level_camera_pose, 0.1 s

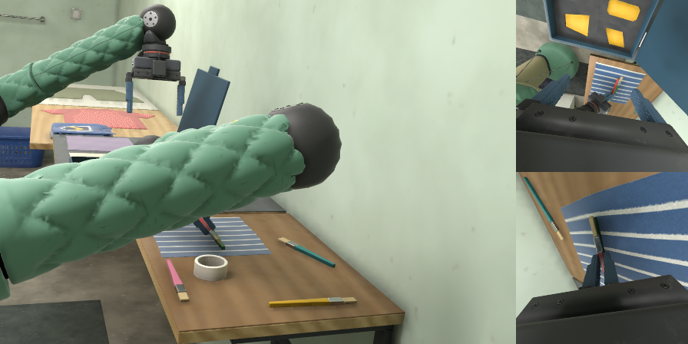R -67 445 1234, 60 76 24, -71 64 -28, 8. L -228 224 1416, 7 98 -20, 94 0 33, 110. Camera 476, 3 24 97, 99 -11 0
R483611559560576524429564472008 L443556604507598480594500533110

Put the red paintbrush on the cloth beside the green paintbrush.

R483613559560577524429564472008
